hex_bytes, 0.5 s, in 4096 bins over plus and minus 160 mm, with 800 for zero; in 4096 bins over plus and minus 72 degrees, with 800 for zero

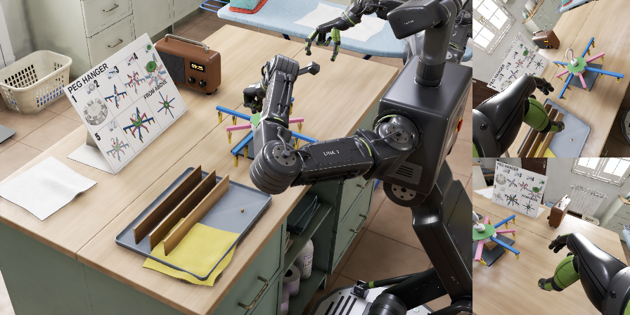R 286 953 1852, -22 90 -37, -91 -5 42, 70, tips 15 4 124, 24 90 125, 6 89 125, -9 40 66, -21 39 60. L 77 896 1381, -1 100 0, 45 0 -90, 71, tips 15 -4 124, 24 -90 125, 7 -90 125, -10 -40 66, -21 -39 59. Base. Camera 1162, 0 60 80, 100 0 0

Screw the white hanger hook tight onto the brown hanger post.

7E17D17BB80A7EF80D3F97FD7F08008008008008038188008008008008008008007649118067F88078223DB800800800800800800800800800800800800800800800800800800
